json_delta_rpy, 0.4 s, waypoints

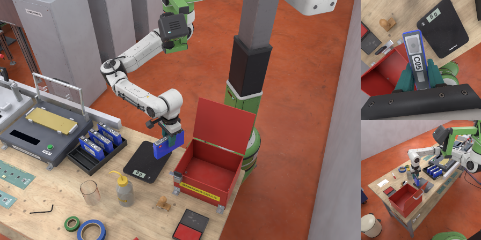R 524 418 241, 7 2 -100, 31 -95 0, 31. Camera 767 1249 1271, -23 -65 -72, -94 34 0

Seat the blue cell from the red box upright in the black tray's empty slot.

{"arm": {"position": {"x": 136.4, "y": -72.1, "z": -4.5}, "rotation": {"roll": -0.4, "pitch": 0.3, "yaw": -28.2}, "grip": 0.16}}
